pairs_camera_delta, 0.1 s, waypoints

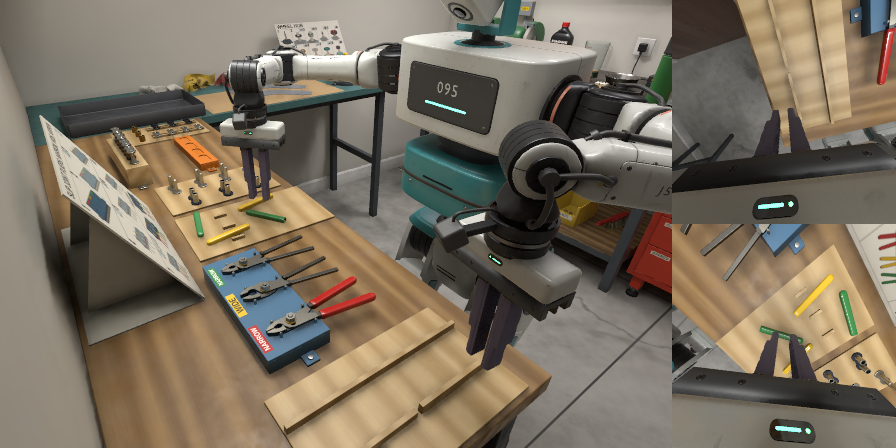R -177 -71 950, 0 85 52, -98 -11 18, 21. L 187 160 519, 0 85 53, -47 -47 75, 15. Base. Camera 521, 1 -85 -53

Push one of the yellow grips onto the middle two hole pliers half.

R: position x=-23 y=-14 z=+30 rotation rx=+0.4 ry=+14.5 rz=+9.3 | L: position x=+0 y=+0 z=+0 | base forward=+0 left=+0 turn_left=+0.0
